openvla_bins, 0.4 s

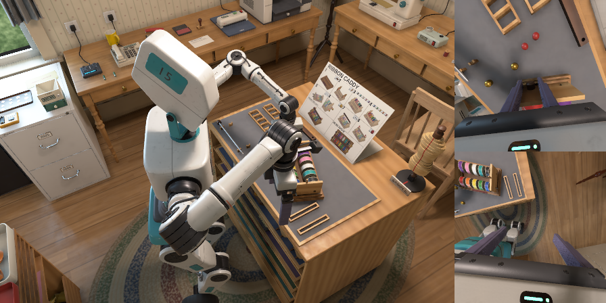R 144 136 932, 6 66 75, 11 74 -66, 128. L 264 -16 1522, 6 66 75, 100 -10 1, 40. Base. Camera 1212, -6 -66 -75

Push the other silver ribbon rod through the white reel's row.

128 128 128 128 128 128 255 110 91 120 128 124 124 68 128 128 128
